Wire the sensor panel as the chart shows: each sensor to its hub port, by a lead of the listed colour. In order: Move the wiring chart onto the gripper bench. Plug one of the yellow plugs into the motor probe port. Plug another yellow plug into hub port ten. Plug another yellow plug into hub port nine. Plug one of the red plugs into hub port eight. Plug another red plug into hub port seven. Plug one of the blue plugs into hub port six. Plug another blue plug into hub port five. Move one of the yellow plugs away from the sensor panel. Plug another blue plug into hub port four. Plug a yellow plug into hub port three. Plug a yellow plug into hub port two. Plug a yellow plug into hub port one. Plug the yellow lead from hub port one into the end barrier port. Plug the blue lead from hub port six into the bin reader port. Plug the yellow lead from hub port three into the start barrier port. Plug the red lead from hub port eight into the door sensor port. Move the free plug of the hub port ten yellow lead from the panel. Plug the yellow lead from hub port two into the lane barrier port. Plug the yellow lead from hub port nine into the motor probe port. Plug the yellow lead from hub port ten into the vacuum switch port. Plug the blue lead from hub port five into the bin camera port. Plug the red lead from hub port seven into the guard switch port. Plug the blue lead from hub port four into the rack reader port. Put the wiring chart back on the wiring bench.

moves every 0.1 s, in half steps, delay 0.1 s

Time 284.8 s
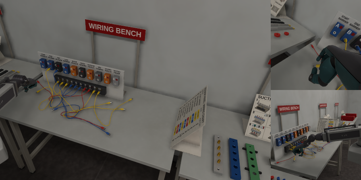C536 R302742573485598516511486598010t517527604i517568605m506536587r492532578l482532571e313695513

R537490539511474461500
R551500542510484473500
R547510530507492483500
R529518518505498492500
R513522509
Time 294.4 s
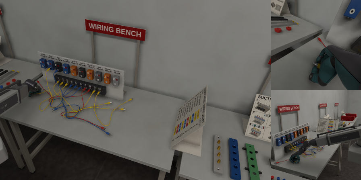C536 R302762581462593504510500600007t518529604i518566604m507535584r492531577l482532569e320711527

R522504494i500502501m499502503
R508504499t500499500m500501501
Rt500499500
Ri499502501
R502504500i499503502
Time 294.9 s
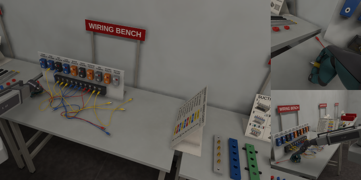C536 R306762581462593504510499600009t518527604i518567604m506537587r492531578l482532570e323711527

Rt499499501
R504504500i498503502
R506502500i498504502
R508500499
R510502499
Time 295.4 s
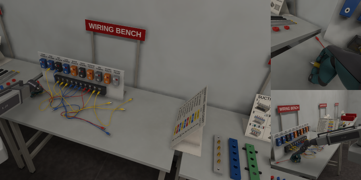C536 R306762581462593504510499600010t517527604i518568605m507537587r492531578l482532570e324711527

R510504499i499503502
R508504499t500501500
hold
hold
R504506500t500504500i500497500
Rt500505500i500495500
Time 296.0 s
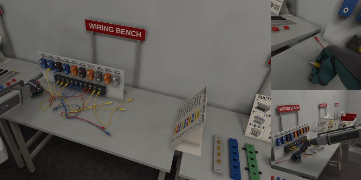C536 R307762581462592504510499600010t517527604i517569605m507537587r492531578l482532570e325711526

hold
Ri501495500
Ri501495499
Rt500501500i501495499
R504502500t500502500i501495499
